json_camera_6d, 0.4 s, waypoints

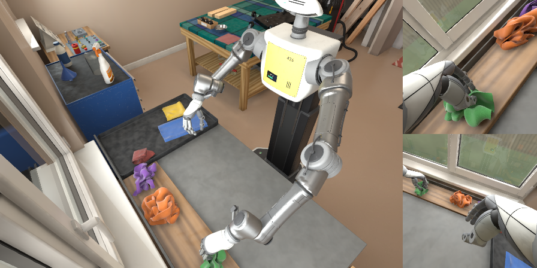R -18 -19 1152, 27 84 47, -80 47 -38, 30, tips 15 28 134, 25 73 135, 6 74 135, -11 74 131. L 36 466 936, -6 72 69, 96 -15 24, 12, tips 16 -35 134, 24 -64 135, 6 -61 136, -11 -60 132. Base. Camera 1061, -7 -69 -72
{"right": {"position": [-0.018, -0.019, 1.152], "rotation": [0.535, 0.278, -0.798, -0.802, 0.465, -0.375], "gripper": 0.030, "thumb": [0.015, 0.028, 0.134], "index": [0.025, 0.073, 0.135], "middle": [0.006, 0.074, 0.135], "ring": [-0.011, 0.074, 0.131]}, "left": {"position": [0.036, 0.466, 0.936], "rotation": [-0.280, -0.674, 0.684, 0.958, -0.150, 0.244], "gripper": 0.012, "thumb": [0.016, -0.035, 0.134], "index": [0.024, -0.064, 0.135], "middle": [0.006, -0.061, 0.136], "ring": [-0.011, -0.060, 0.132]}, "base": [0.000, 0.000, 0.000]}

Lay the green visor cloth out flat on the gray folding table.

{"right": {"position": [-0.018, -0.019, 1.152], "rotation": [0.535, 0.277, -0.798, -0.802, 0.465, -0.375], "gripper": 0.030, "thumb": [0.015, 0.028, 0.134], "index": [0.025, 0.073, 0.135], "middle": [0.006, 0.073, 0.135], "ring": [-0.011, 0.074, 0.131]}, "left": {"position": [0.036, 0.466, 0.936], "rotation": [-0.280, -0.674, 0.684, 0.958, -0.150, 0.244], "gripper": 0.000, "thumb": [0.017, -0.043, 0.134], "index": [0.025, -0.056, 0.135], "middle": [0.006, -0.051, 0.136], "ring": [-0.011, -0.051, 0.131]}, "base": [0.000, 0.000, 0.000]}
